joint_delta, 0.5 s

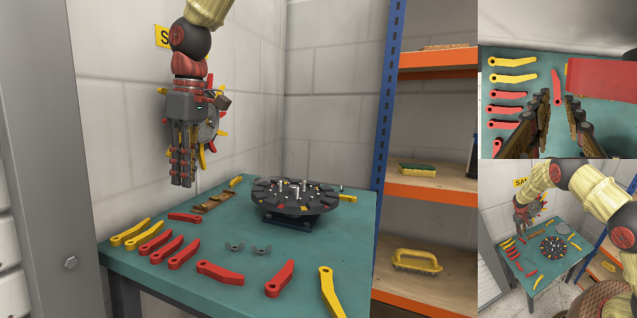R joints 7 48 24 67 0 36 -9, 754 -84 108, 9 -1 -100, 4 -100 1, 23. Torso joints 378. Base. Camera 431 372 260, 39 -90 -21, -92 -39 0

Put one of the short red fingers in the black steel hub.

R500507500498500495500500 T474 B500500500
